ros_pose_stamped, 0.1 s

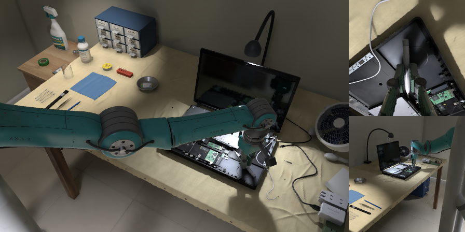R 871 -566 39, 0 0 -100, -84 54 0, 9. Camera 226 -651 878, 61 34 -71, 49 -87 0
pose: {position: {x: 0.8705, y: -0.5664, z: 0.0385}, orientation: {x: -0.477, y: 0.879, z: 0.001, w: 0.001}}
gripper: {position: 0.0093}

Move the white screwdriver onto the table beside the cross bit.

pose: {position: {x: 0.8701, y: -0.5670, z: 0.0587}, orientation: {x: -0.477, y: 0.879, z: 0.001, w: 0.000}}
gripper: {position: 0.0075}
